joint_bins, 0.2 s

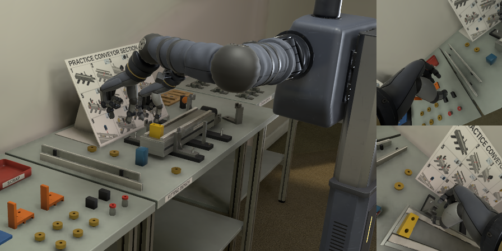R joints 72 2 -86 84 35 -82 76, 551 115 101, 0 -2 -100, 99 13 0, 22, tips 15 21 124, 15 73 126, 6 44 74, -10 40 66, -21 39 59. L joints 66 108 -68 132 73 -54 39, 389 431 220, 0 0 -100, -99 -11 0, 22, tips 15 -21 124, 15 -72 125, 6 -44 74, -10 -40 66, -22 -39 60. Torso joints 751. Base. Camera -524 1428 684, 54 -77 -33, -80 -59 7

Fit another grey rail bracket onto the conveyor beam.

134 141 134 140 136 125 121 62 128 128 128 128 128 128 128 128 128 128 128 128 128 128 128 128 127 128 128 127 128 129 58 128 128 128 128 128 128 128 128 128 128 128 128 128 128 128 129 128 128 128
